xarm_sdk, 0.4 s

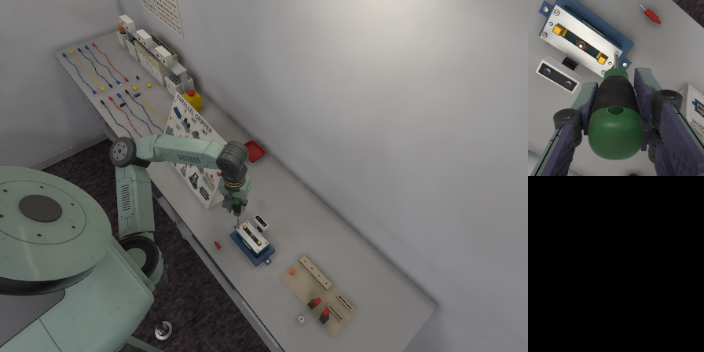R 560 -30 235, 0 0 -100, -48 88 0, 30. Base. Camera 232 -424 1094, 45 39 -81, 68 -73 3
arm.set_servo_cartesian([560.2, -30.0, 234.5, -179.9, -0.1, -151.2])
arm.set_gripper_position(214)
base.move(0.0, 0.0, 0.0)

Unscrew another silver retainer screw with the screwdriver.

arm.set_servo_cartesian([560.4, -30.1, 228.0, -179.9, -0.1, -179.2])
arm.set_gripper_position(3)
base.move(0.0, 0.1, 0.0)
